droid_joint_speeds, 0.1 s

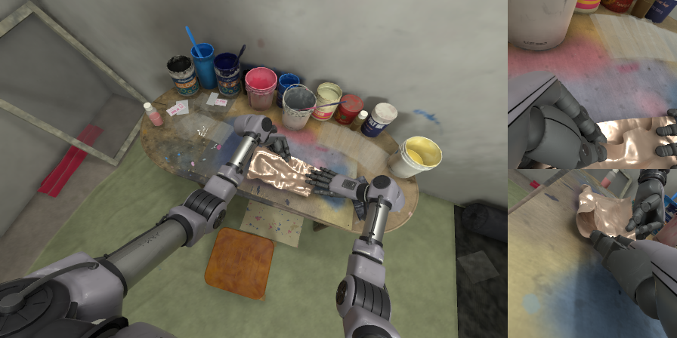R joints 32 1 62 50 -86 -84, 567 -129 475, 5 21 -98, 12 97 21, 29, tips 56 104 75, 30 143 97, 5 153 102, -20 145 98, -45 124 84. L joints 38 -5 57 35 -77 20, 619 66 533, -36 -71 -61, -90 9 42, 0, tips 14 -38 125, 21 -50 125, 5 -49 126, -11 -40 63, -27 -38 57. Torso joints 157. Base. Camera 215 26 1248, 38 18 -91, 42 -91 0

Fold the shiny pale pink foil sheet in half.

[0.01, 0.00, -0.01, 0.00, 0.00, 0.00, 0.70, 0.000, 0.000, 0.000, 0.000, 0.000, 0.000, 0.000, 0.000, 0.000, 0.000, 0.000, 0.000, 0.000, 0.000, 0.000, 0.01, 0.00, -0.01, 0.00, 0.00, 0.00, 1.00, 0.000, 0.000, 0.000, 0.000, 0.000, 0.000, 0.000, 0.000, 0.000, 0.000, 0.000, -0.013, 0.000, 0.000, 0.000, 0.000, 0.000, 0.000, 0.00]
